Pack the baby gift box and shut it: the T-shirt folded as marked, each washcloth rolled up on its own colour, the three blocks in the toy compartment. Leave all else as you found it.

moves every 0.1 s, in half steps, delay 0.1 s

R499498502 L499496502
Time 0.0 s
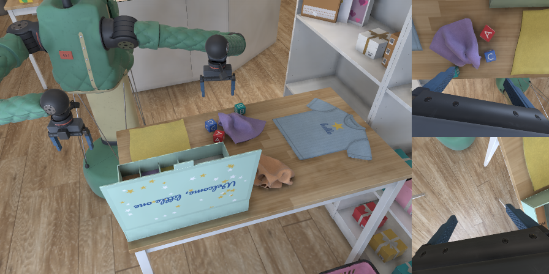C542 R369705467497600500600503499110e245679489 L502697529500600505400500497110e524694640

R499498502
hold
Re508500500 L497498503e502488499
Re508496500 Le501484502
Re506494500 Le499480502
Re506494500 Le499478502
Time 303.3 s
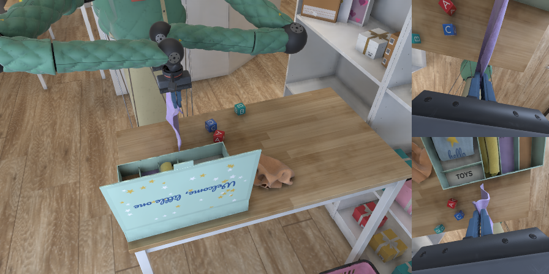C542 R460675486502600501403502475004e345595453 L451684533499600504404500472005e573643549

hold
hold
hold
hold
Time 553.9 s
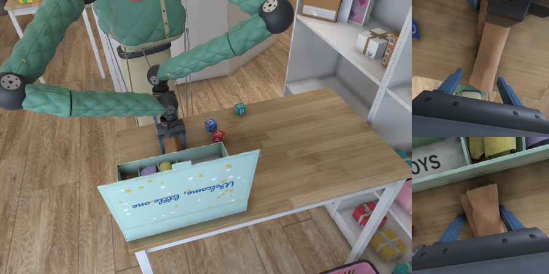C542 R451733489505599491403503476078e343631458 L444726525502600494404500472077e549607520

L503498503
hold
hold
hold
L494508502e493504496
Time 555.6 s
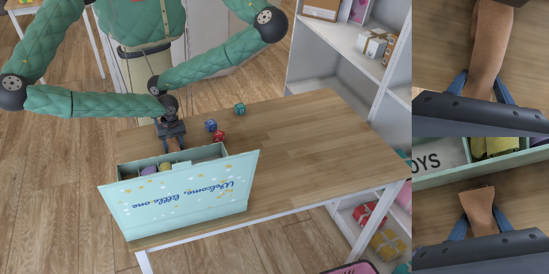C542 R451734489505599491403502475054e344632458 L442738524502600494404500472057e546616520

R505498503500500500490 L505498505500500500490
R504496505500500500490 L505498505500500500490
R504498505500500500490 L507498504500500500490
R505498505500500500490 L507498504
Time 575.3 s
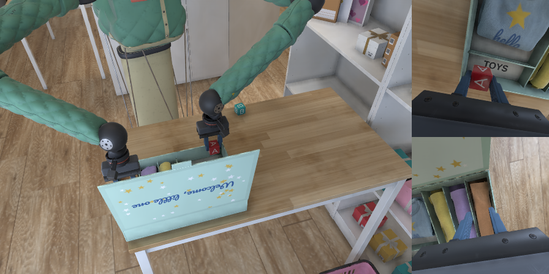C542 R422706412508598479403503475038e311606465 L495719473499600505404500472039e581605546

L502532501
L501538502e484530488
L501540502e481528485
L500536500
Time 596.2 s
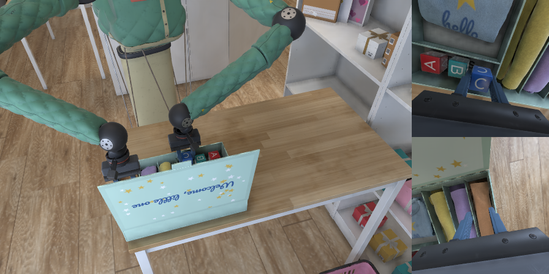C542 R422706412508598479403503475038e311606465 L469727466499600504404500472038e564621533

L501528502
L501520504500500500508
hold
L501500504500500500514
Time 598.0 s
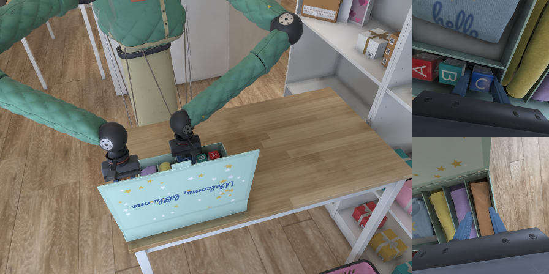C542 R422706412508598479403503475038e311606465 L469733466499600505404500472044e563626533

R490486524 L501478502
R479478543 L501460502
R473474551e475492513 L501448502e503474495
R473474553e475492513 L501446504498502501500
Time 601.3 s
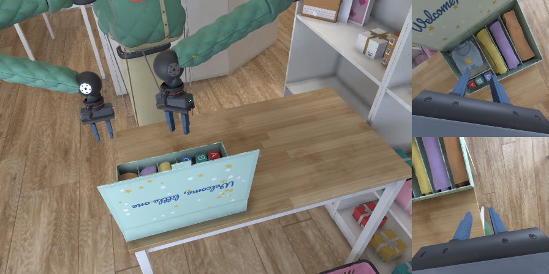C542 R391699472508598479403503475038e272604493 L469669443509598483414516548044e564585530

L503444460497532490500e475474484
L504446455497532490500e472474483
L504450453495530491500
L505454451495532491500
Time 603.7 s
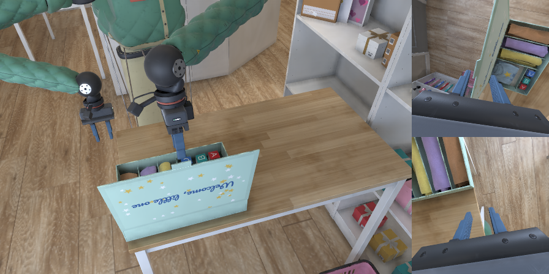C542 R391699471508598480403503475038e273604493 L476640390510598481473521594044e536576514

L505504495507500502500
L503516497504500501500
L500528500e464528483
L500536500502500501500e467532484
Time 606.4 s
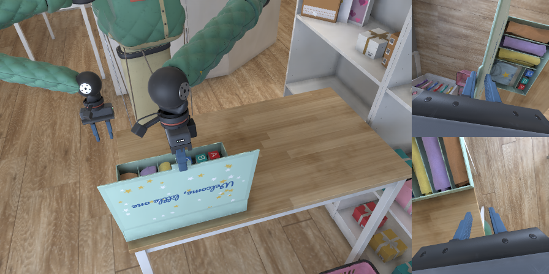C542 R391699472508598479403503475038e273604493 L476649388508599488472514595020e530582511

L493490533491500498500
L491490542491500498500e517494508
L487492551491500498500e522488512
L486496554489500497500
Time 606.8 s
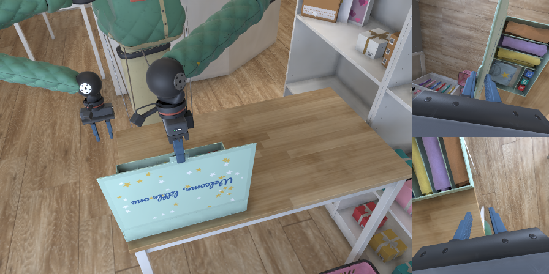C542 R391699472508598479403503475038e273604493 L474648395510598482473520594020e538579515

L487498556489500497500
L487500556489500497500
L483504559489500497500
L484508563487500497500e520492513
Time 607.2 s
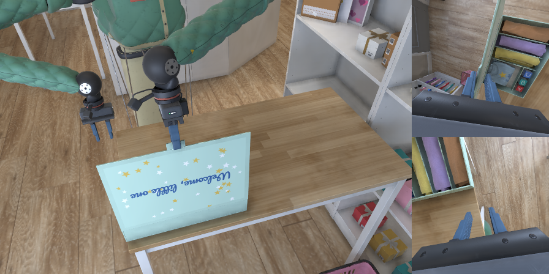C542 R391699472508597479403503475038e273604493 L471648406512596473473529592020e546575520

L483510567486500496500
L482512569486500496500
L480518570484500496500
L482524567484500496500
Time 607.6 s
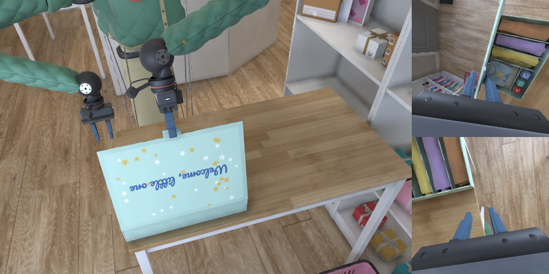C542 R391699472508598479403503475038e273604493 L467651419515592464474539588020e553571524

L483528565486500496500e507510502
L485532564486500496500e504508501
L485534564484500496500e502510499
L486536562484500496500e503524497
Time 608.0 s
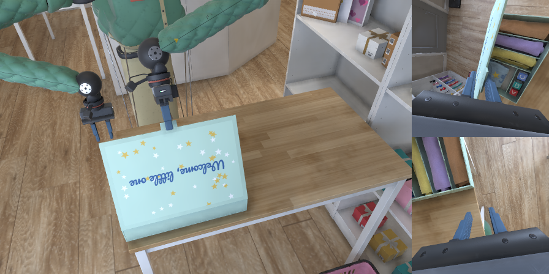C542 R391699472508598479403503475038e273604493 L463657433518586453476550583020e557571527

L486540560484500496500e500530494
L487542558484500496500e495532491
L485548556484500496500e492538488
L486550554484500496500e490542486
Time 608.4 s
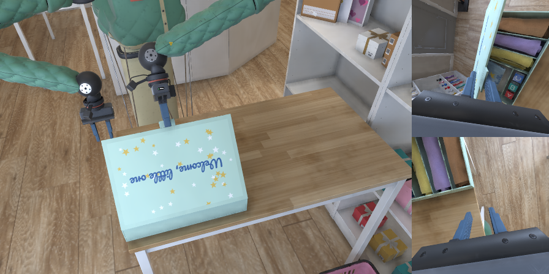C542 R391699472508598479403503475038e273604493 L460666445520580443477560576020e558575527

L487550549484500496500
L489552549484500494500
L488550545484500494500
L489552541484500496500e481550483
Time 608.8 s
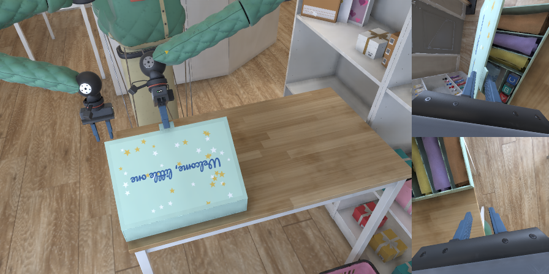C542 R391699472508598479403503475038e273604493 L457677455523572434480570569020e556584525

L492554538486500496500e479550483
L495552533486500496500e479552485
L495552526487500497500e478554488
L496550522487500497500e478550488
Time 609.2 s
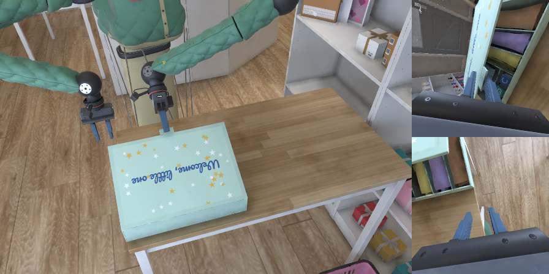C542 R391699472508598479403503475038e273604493 L455689463525563427482577561020e553594522

L496550522489500497500
L497546519489500497500
L498540515489500497500
L499530513491500496500
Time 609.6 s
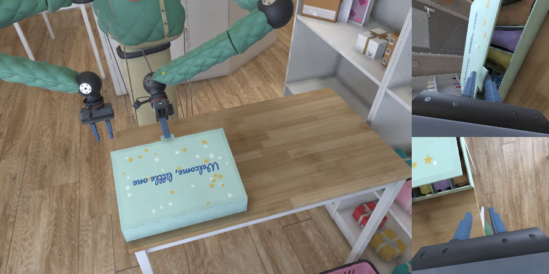C542 R391699472508598479403503475038e273603493 L454700467526556421484583554020e549604520

L499524511493500498500e486524494
L498514509e486512494
hold
L501496502
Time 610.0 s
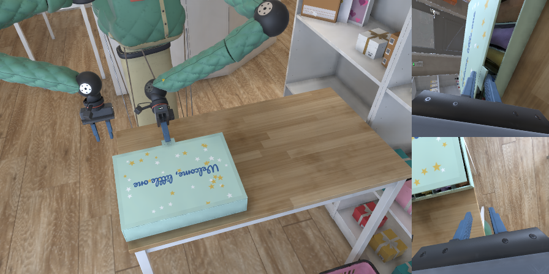C542 R391699472508598479403503475038e273604493 L454706469527552419485586550020e546609519

hold
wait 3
L500498500
hold
hold
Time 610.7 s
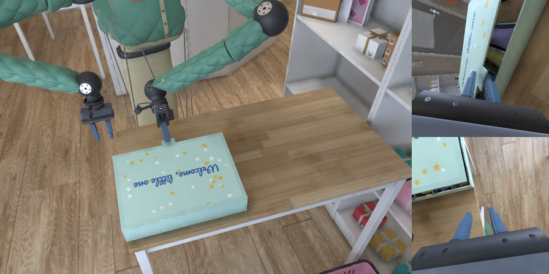C542 R391699472508598479403503475038e273604493 L453706468527552419485586550020e546609519

hold
L501506504498498499500
L502518506496500499500
L500526506494500500500
L500528506493500498500
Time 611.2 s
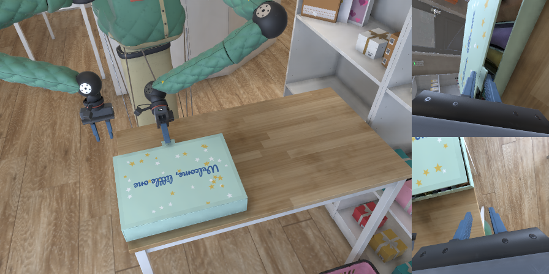C542 R391699472508598479403503475038e273604493 L453708468528550418485586548020e545612518

L500528506493500498500
L500526506493500498500
L502524506493500498500
L502522506494500500500e498538507
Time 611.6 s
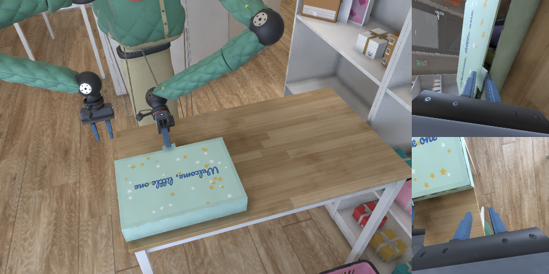C542 R391699472508598479403503475038e273604493 L453714469528546416487589544020e543618518

L501518504494500500500e506544513
L501516504496500499500e506542513
L501512502496500499500e500532508
L501510502
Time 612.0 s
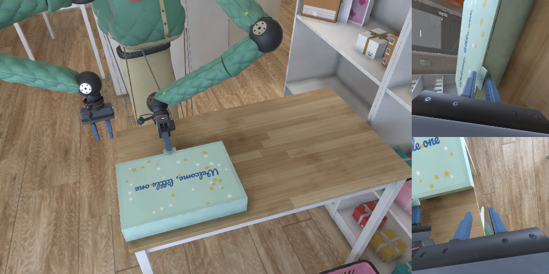C542 R391699472508598479403503475038e273604493 L453719469529542414487591540020e544626520

L499508502e500520506
L501506502498500499500e503526510
Le502522508
L501504504
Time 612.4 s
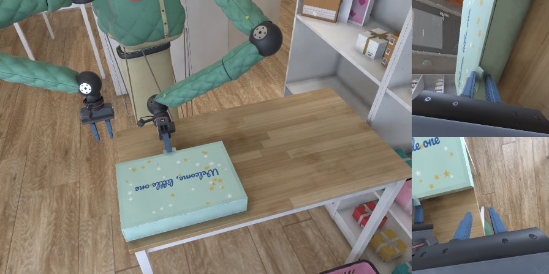C542 R391699472508597479403503475038e273603493 L453721469529540413488592538021e544630522

hold
hold
L501504504502500501506
L500502506502500501514
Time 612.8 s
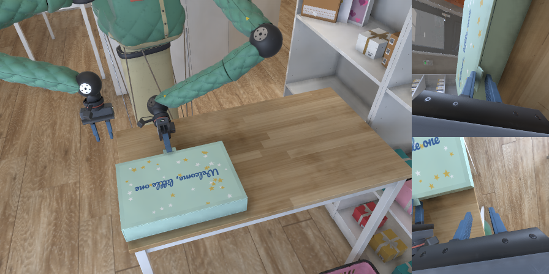C542 R391699472508598479403503475038e273604493 L453721469529539413488592537021e544632522

L500500508
L499498513
L496492522
L491490536
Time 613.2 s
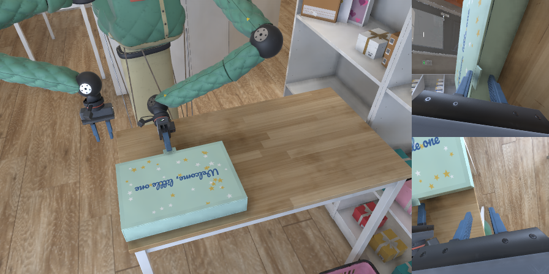C542 R391699471508598480403503475038e273604493 L453721471529540413488592538035e545632523

L488488545e493504498
L488486547502500499512e493504498
L496480545509500502500e507494502
L506474542516500506523
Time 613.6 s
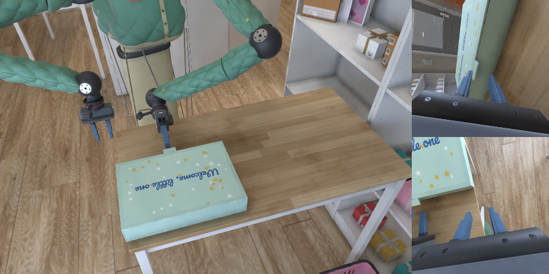C542 R391699472508598479403503475038e273604493 L450719480529542414488591540041e544633523

L520460540521500507500
L532458541520500505511
L536458540520500505500e556456524
R501498504500500500540 L537462537521500507508e553454525
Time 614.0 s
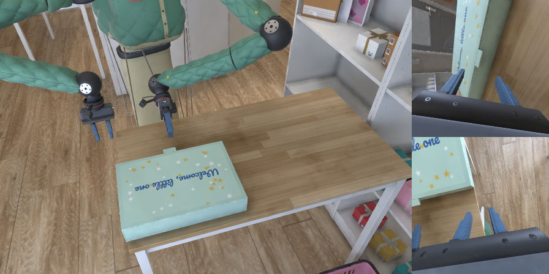C542 R391699472508598479403503475038e273604492 L455712488527555421484583553069e553627526

R501498502500500500540 L537466537521500507500
R501498502500500500540 L539472537520500505508
R501496502498500501540 L543474536520500505500
R501496504498500501526 L546476537520500505508e554456539
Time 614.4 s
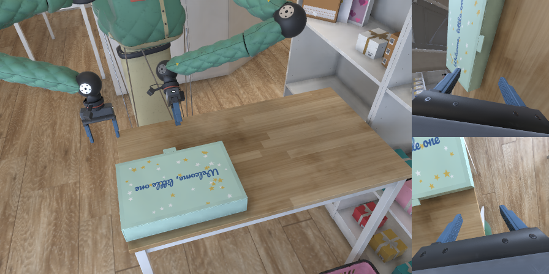C542 R391699472508598480403503475094e273604493 L463705496524568430481573565085e565618533

L550476538520500505500e556456545
L554478537519498507508e560456552
L556482536519498507500
L558482536520500505508
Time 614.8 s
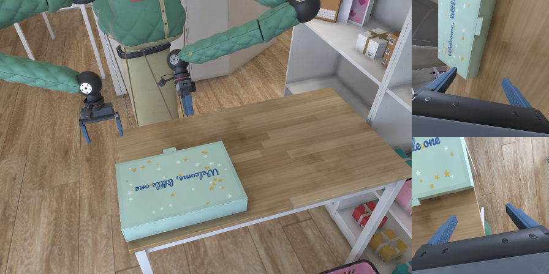C542 R391699472508597479403503475110e273604493 L474701503521578441477562575101e578609543

L562484537520500505500
L559484533518500505500e554458566
R501498502 L539490522511500503500e530468539
L515494508504500501500
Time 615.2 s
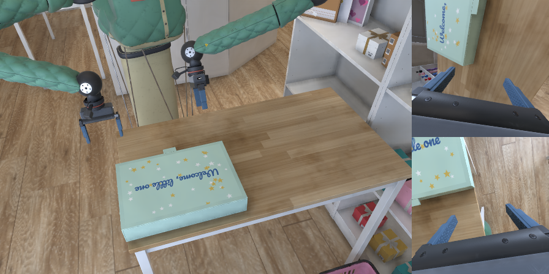C542 R391699472508597479403503475110e273604493 L487698510518586452475551582109e591601557

hold
hold
hold
L501498504
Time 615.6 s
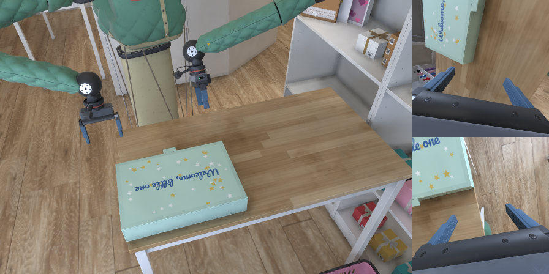C542 R391699471508597479403503475110e273603493 L487698510518587453476550583109e592599559

L502500506
R503496503
hold
hold
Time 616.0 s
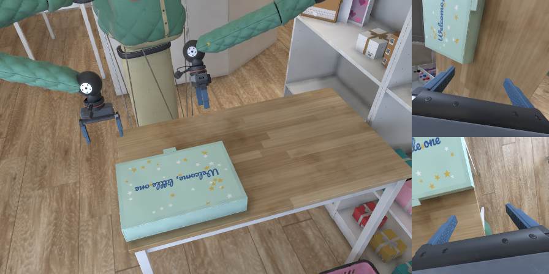C542 R391699472508597479403503475110e273603493 L487698511518587453475550583109e592599559

hold
hold
R501496504
hold
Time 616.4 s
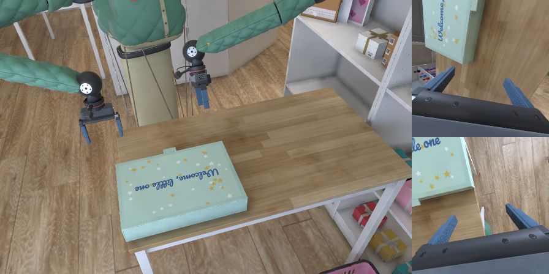C542 R391699472508597479403503475110e273603493 L487698511518587453475550583109e592599559

hold
hold
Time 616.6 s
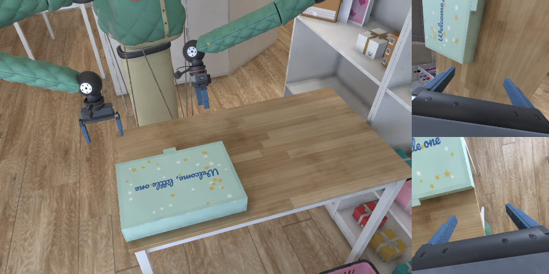C542 R391699472508597479403503475110e273603493 L487698511518587453475550583109e592599559

hold
hold
hold
L501498504
done
